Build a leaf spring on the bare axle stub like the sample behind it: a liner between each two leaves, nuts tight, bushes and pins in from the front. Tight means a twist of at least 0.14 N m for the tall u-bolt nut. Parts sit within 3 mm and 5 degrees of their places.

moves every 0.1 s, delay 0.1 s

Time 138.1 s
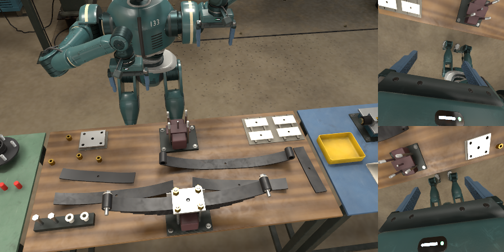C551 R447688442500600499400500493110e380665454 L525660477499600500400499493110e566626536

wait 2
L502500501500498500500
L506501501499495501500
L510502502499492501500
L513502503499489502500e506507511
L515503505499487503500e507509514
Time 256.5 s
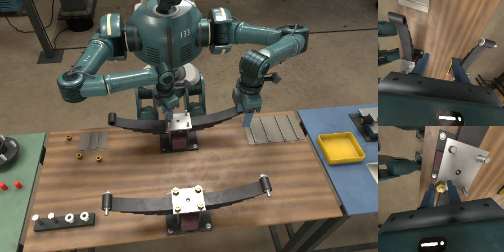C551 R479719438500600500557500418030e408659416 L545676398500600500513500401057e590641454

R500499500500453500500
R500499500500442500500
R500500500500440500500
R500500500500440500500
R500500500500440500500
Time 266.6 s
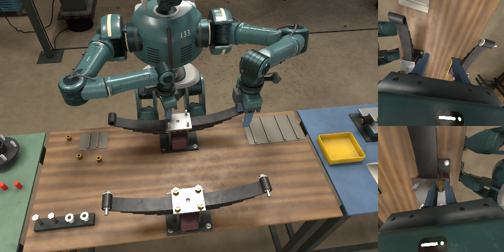C551 R480719438500600500477500597018e408662416 L545675398500600500513500401057e590641454

R498499499500558501500
R498499499500558500500e501495501
R498499499500558500500
R499499500500558500500
R499499500500558500500
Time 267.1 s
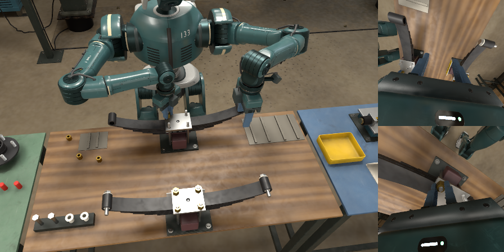C551 R480719438500600500571500570018e408661416 L545675398500600500513500401057e590641454

R499499500500557500500
R499499500500557500500
R499499500500554500500e498496500
R499499500500535500500
hold
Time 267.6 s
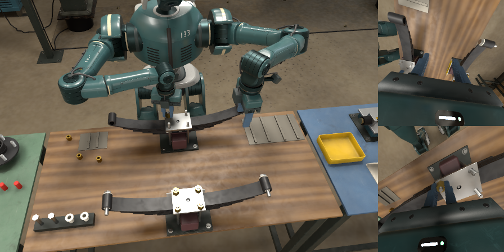C551 R480719438500600500598500480018e408661416 L545676398500600500513500401057e590641454

hold
hold
R499499500500501500515
R499499500500501500512
hold
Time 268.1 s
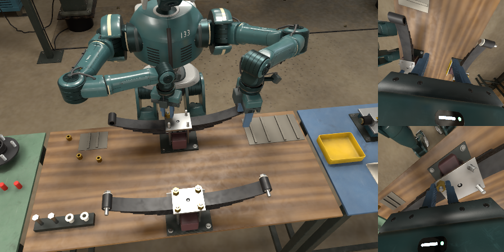C551 R480719438500600500597500475028e408660416 L545675398500600500513500401057e590641454

hold
R500493500
R500480500
R497466500500499500500
R493455500501497500500
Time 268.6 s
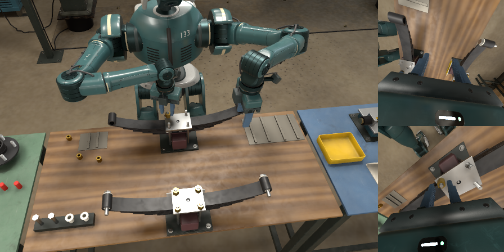C551 R479713438500600499597500475030e408658416 L545676398500600500513500401057e590641454

R483452499501494500500
R470457498500491500500
R458469498500489500500
R450484497500488501500
R446496496500488501500
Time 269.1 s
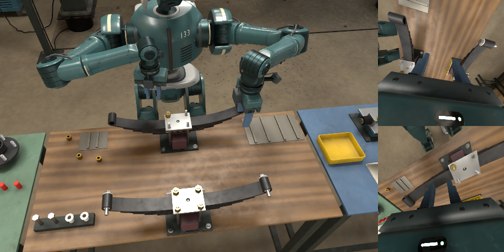C551 R465693437501600500599499489030e395649421 L545676398500600500513500401057e590641454

R445505496500489501500
R445509497501489500500
R445510497501488500500e446516547
R445511497500488501504
R445510497500488501500
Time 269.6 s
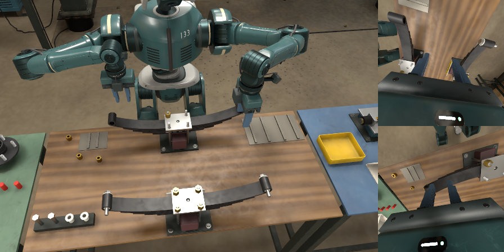C551 R436695435501600500599499510030e366657440 L545676398500600500513500401057e590641454

R445510496500488501500
R445510496500488501497
R445510496500488500500
R445510496500488500500
R446511497499488501500
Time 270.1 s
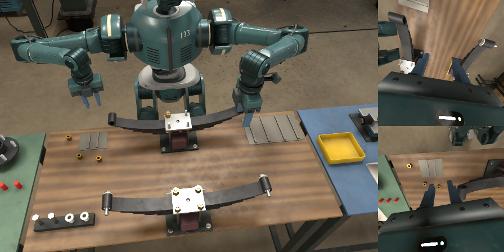C551 R408701434501600500595499531031e348663472 L545675398500600500513500401057e590641454

R447514497499488501500
R449520496500488500500
R453527496500488500504e500501533
R460536497500489501500e501501524
R468543497499489501497e501500517
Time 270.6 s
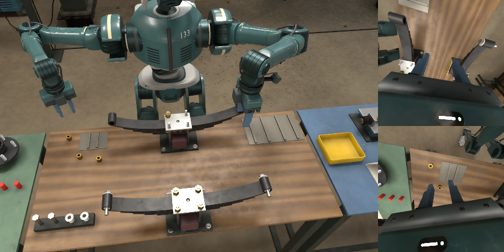C551 R381712433501600500586499550035e346664497 L545676398500600500513500401057e590641454

R478549498499491500500e501498509
R487552499500495500500e500499499
R494547499500498500500
R498536499
R500523500
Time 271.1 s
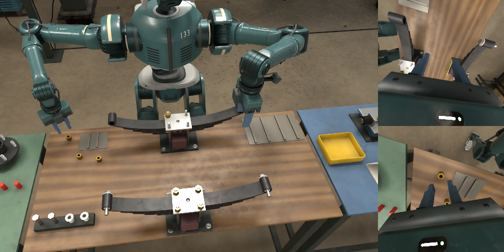C551 R372736432500600501581499559032e346663500 L545676398500600500513500401057e590641454

R501510500
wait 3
R500500500
hold
hold
R500502501500496500500
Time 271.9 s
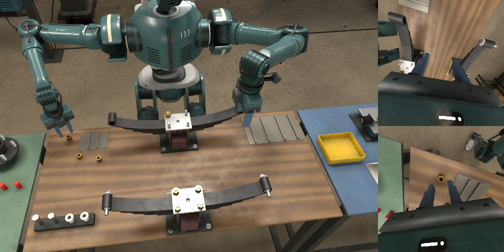C551 R372740432500600500581500559032e346663498 L545675398500600500513500401057e590641454

R499505501500492500500
R499508502500488500500
R499509502500485500500
R499510502500486500500
R499511501500488500500
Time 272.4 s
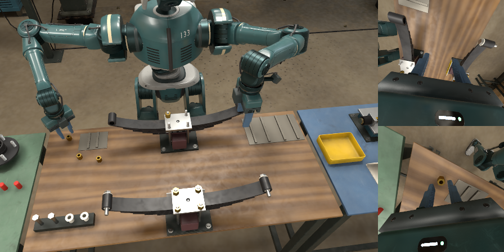C551 R372743433500600500568500573032e346663498 L545675398500600500513500401057e590641454

R500516501500493500500
R500519500
R500517500
R500511500
R500505500
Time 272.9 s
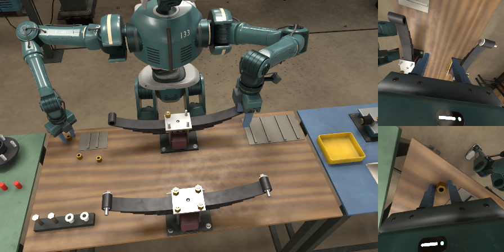C551 R372752433500600501562499579032e346663495 L545675398500600500513500401057e590641454

hold
R500503500500500500500
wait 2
R500501500500499500500
R500500500500498500468
R500499500
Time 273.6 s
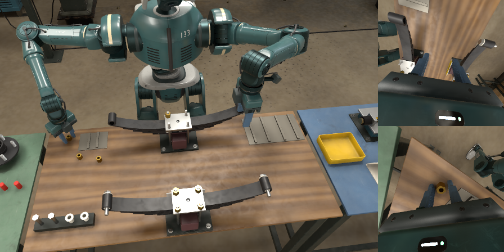C551 R372752433500600500561500579032e346663495 L545676398500600500513500401057e590641454

hold
hold
R500498500
R500487500
R500473500e500501514
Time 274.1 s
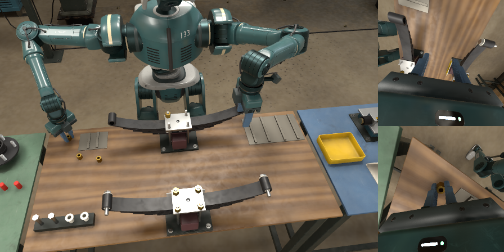C551 R372751433500600500560500580018e346663495 L545675398500600500513500401057e590641454

R500460500
R501451500
R504447500501497500500
R509447500501492500500
R516450500500481500500
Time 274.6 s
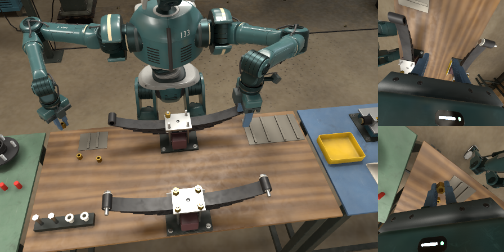C551 R373727433500600500558500582018e346663502 L545675398500600500513500401057e590641454

R524453499500470500500
R534460498501464500500
R542468497501463500500
R548477497501462500500
R550483497500462499500
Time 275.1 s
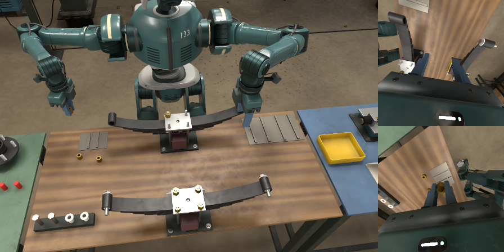C551 R389706432499600500506500600018e346663494 L545675398500600500513500401057e590641454

R552488497500463499500
R553490497500464500500
R553491497500464500500e518497441
R553492497500464499500e523494442
R553492497501464499500e529492442
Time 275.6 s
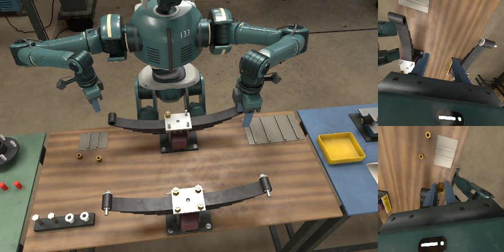C551 R416700430499600500442500581018e350663466 L545675398500600500513500401057e590641454

R553492497501464500500
R553491497500464500500
R553491497500463499500
R553491497500463499500e547491457
R553492497500464499500e548482465
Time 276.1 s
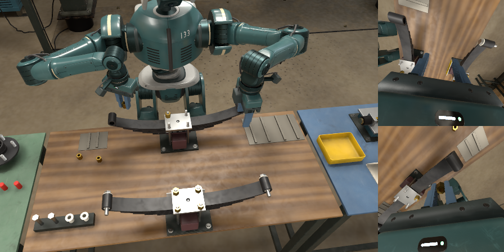C551 R444696428499600500404499528018e370659436 L545675398500600500513500401057e590641454

R553492497500464499500e548481471
R552491497500464499500e552486475
R552491497500464499500e552485480
R552492497500464499500e551484485
R553494497500463499500
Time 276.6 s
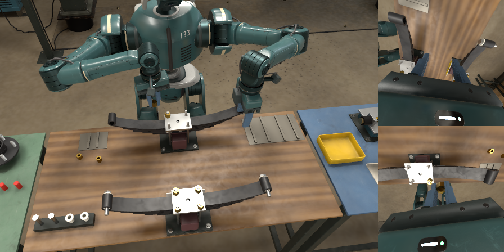C551 R472691426500600501407500462018e397651420 L545675398500600500513500401057e590641454

R553497497499463499500
R550508497499464499500
R545520497500464499500
R535533498500467499500
R523541498500472499500
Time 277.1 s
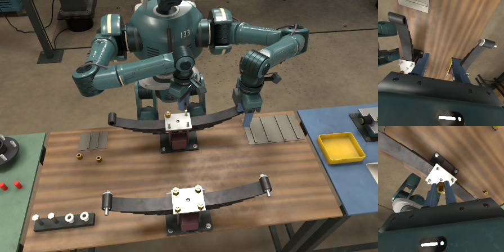C551 R498695425500600501450500413018e423652415 L545675398500600500513500401057e590641454

R512539498500483500500
R504530499
R501516499
R499505500499500499500
hold
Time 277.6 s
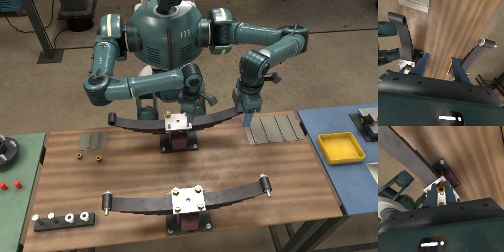C551 R503710425500600500469500405018e429661415 L545675398500600500513500401057e590641454

hold
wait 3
R496504501
R493508501
R494508501
R497506501
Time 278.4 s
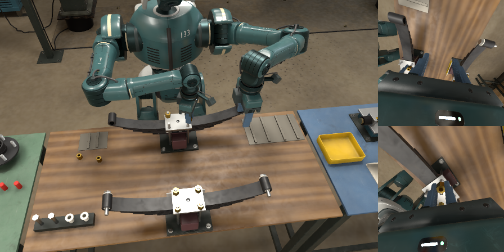C551 R501712425500600500470500405018e427662414 L545675398500600500513500401057e590641454

R499505500
R500505500
hold
hold
hold
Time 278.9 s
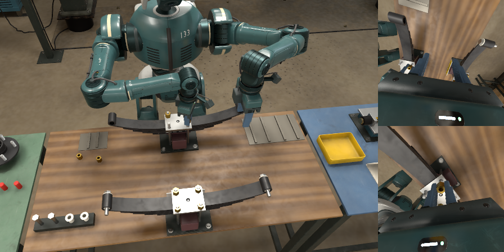C551 R500714425500600500470500405018e426663414 L545675398500600500513500401057e590641454

R500505500
R500510500
R500512500
R500510500
R501506500
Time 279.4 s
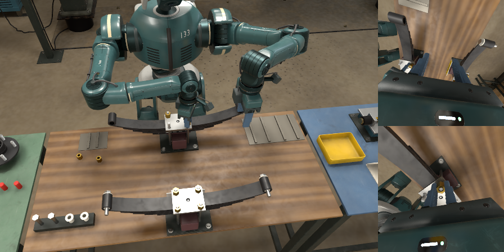C551 R500718425500600500470500405018e426665414 L545676398500600500513500401057e590641454

R501503499
hold
hold
R501503499500524500500
R501503499500548500500
R500503498500558500500
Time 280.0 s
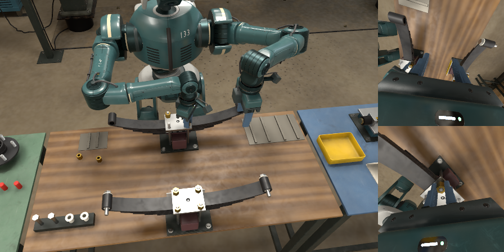C551 R500718425500600500449500414018e426666414 L545675398500600500513500401057e590641454

R500503498500559500500
R500503498500559500500
R499503498500559500500e499498499
R499503499500559500500
R499503499500560500500
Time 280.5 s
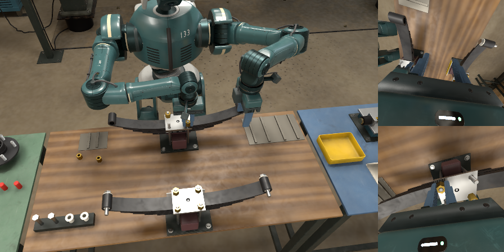C551 R500718425500600500400500501018e426665414 L545675398500600500513500401057e590641454

R499503499500560500500
R499503499500559500500
R499503500500559500500
R499503500500559500500
R499503500500559500500
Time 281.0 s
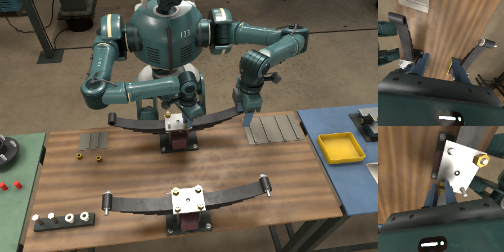C551 R500719425500600500452500588018e426665414 L545675398500600500513500401057e590641454

R499503500500559500500
R499503501501559500500
R499503501501560500500
R499503501500560500500
R500503501501559500500
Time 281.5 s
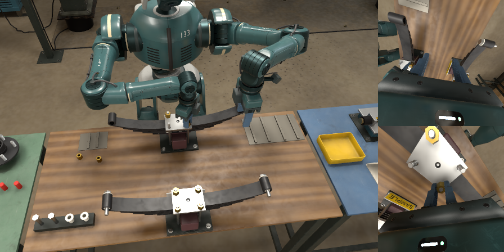C551 R500719425500600500554500584018e426665414 L545675398500600500513500401057e590641454

R500503501501559500500
R500503501501559500500
R501503501501559501500
R501503501501559500500
R501503501501559500500
